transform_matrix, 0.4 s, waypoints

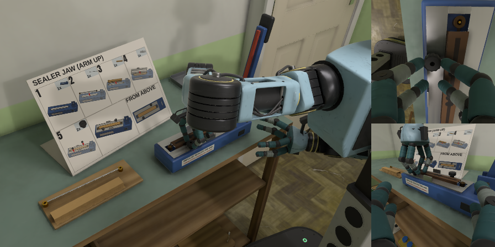R 205 196 93, 56 83 -2, 83 -56 1, 112, tips 19 -66 131, 19 66 131, -19 66 131, -19 -66 131. L 269 390 85, -1 0 -100, 97 26 -1, 21, tips 18 18 131, 19 -20 131, -19 -14 130, -19 15 130. Base. Camera -430 750 757, 71 -33 -62, -39 -92 4
right matrix: 0.003 0.830 0.557 0.205 0.016 -0.557 0.830 0.196 1.000 0.006 -0.015 0.093; gripper: 0.112; thumb: 0.019 -0.066 0.131; index: 0.019 0.066 0.131; middle: -0.019 0.066 0.131; ring: -0.019 -0.066 0.131
left matrix: -0.260 0.966 -0.006 0.269 0.966 0.260 -0.002 0.390 0.000 -0.006 -1.000 0.085; gripper: 0.021; thumb: 0.018 0.018 0.131; index: 0.019 -0.020 0.131; middle: -0.019 -0.014 0.130; ring: -0.019 0.015 0.130
base: 0.000 0.000 0.000

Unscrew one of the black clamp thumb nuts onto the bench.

right matrix: 0.002 0.831 0.557 0.205 0.016 -0.557 0.831 0.196 1.000 0.007 -0.015 0.093
left matrix: -0.761 0.649 -0.006 0.279 0.649 0.761 0.002 0.396 0.006 -0.002 -1.000 0.085; gripper: 0.005; thumb: 0.019 0.010 0.129; index: 0.017 -0.005 0.126; middle: -0.019 -0.006 0.127; ring: -0.019 0.007 0.127
